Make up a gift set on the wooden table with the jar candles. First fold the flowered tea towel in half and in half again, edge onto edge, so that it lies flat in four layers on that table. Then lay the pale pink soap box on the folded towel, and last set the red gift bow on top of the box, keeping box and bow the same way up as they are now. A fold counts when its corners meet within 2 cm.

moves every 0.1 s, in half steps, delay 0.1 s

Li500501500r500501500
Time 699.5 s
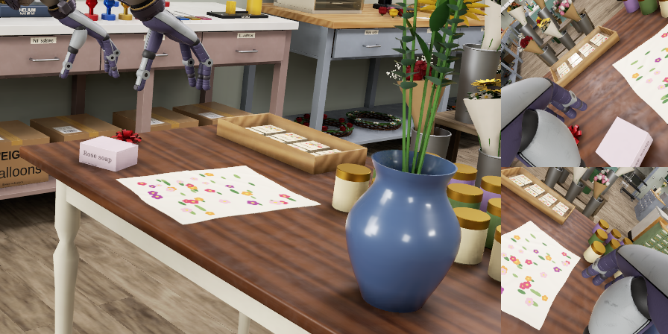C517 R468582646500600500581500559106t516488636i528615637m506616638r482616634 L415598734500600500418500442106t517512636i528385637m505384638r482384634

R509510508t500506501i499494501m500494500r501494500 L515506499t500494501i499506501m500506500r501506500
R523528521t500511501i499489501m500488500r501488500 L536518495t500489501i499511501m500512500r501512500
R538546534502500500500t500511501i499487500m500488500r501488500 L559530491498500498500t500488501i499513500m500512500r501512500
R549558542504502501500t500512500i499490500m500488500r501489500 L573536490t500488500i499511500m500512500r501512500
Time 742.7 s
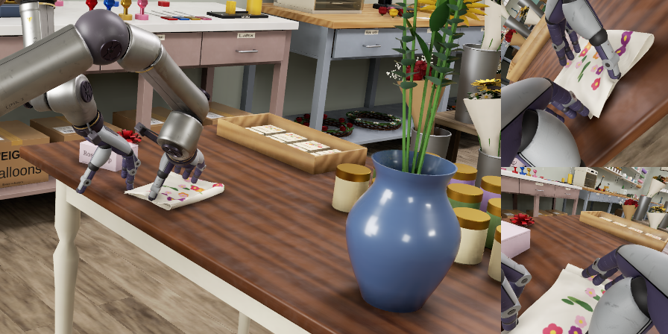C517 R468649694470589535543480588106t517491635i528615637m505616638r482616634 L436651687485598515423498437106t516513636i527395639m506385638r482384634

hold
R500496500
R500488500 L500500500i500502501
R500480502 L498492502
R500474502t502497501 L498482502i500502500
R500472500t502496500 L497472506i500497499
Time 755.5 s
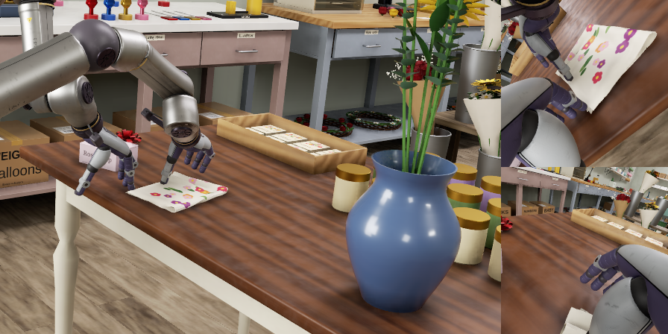C517 R472649720476591533550483585091t517497637i527604638m505605638r483605634 L435650683484598513426497433106t516513636i528385637m505385638r482384634

R505502507t499502500
R505502505
R503502505t498504501
hold
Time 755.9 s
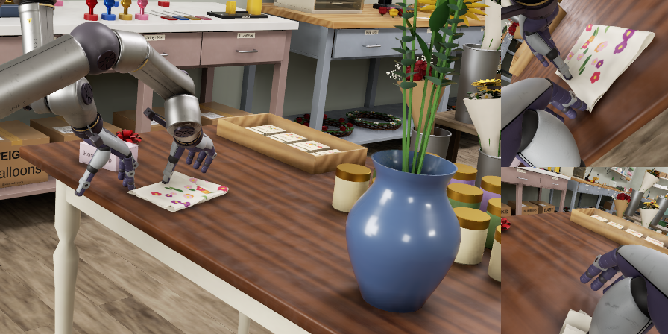C517 R473649721476591533550483585092t518496636i527604638m506605638r483605634 L435651683484598514426497433106t516513636i528385637m506385638r482384634

Rt498504501
L500502500
Rt498505500
R504502503 L500504500
R505502505
R505504507t498504500
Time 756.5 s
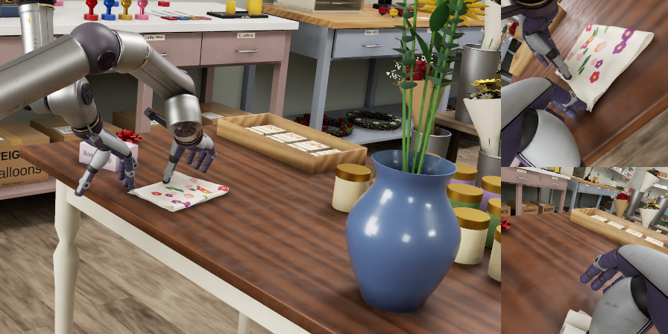C517 R473649721476591532550483585090t517498637i527604638m506605638r483605634 L435651683484598514426497433106t516513636i528384637m505385638r482384634

R505502507
R503502505t497504501 Li500502501
hold
R502502502
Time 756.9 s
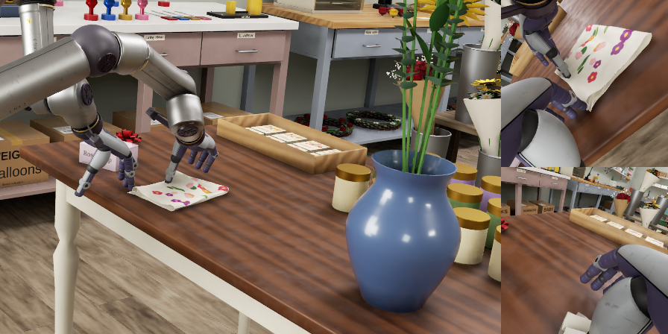C517 R474649722476591532550483585089t517499637i527604638m506605638r483605634 L435651683484598514426498433106t516513636i528384637m505385638r482384634

R502504502t497503500
hold
hold
R500494502 L498502500i500503501
R500486502 L498498500
